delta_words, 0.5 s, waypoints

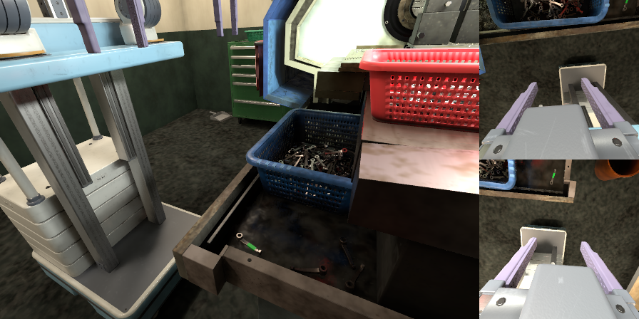R -191 11 404, 0 100 0, -45 0 -89, 80. L -37 11 790, 0 100 0, -45 0 -89, 80. Camera 1113, -3 51 86, 100 5 0

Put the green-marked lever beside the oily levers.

R right 22 down 45 near 3 cw 3 close 22
